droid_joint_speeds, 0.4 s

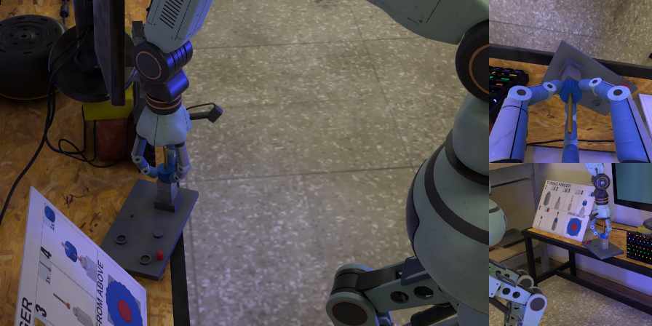R joints 11 54 95 7 20 -107, 473 -106 102, 3 0 -100, 3 100 0, 26, tips 0 -21 146, 19 10 146, -17 11 146. Torso joints 192. Camera 87 908 1102, 17 -72 -67, -97 -25 2

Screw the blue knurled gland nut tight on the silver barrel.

[0.00, 0.00, -0.01, 0.00, 0.00, 2.07, 0.92, 0.000, 0.000, 0.000, 0.000, 0.002, 0.002, 0.002, 0.000, 0.001, 0.000]
